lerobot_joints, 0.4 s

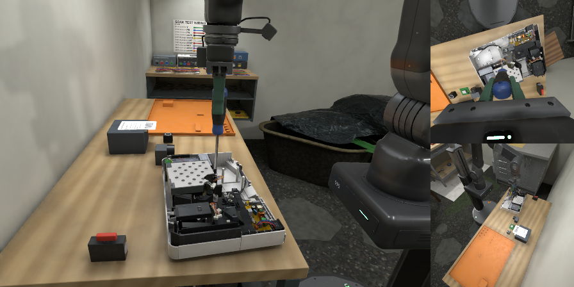R joints -8 26 85 0 70 -166, 523 1 231, -1 0 -100, 10 100 0, 32. Torso joints 490. Camera 566 523 379, -7 -91 -41, -100 6 5
{"j1.pos": -8.1, "j2.pos": 25.7, "j3.pos": 85.1, "j4.pos": 0.1, "j5.pos": 69.8, "j6.pos": -166.2, "grip.pos": 29, "t1.pos": 489.6}

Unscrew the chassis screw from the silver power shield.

{"j1.pos": -8.3, "j2.pos": 25.3, "j3.pos": 84.6, "j4.pos": -0.3, "j5.pos": 70.6, "j6.pos": -164.8, "grip.pos": 21, "t1.pos": 489.6}
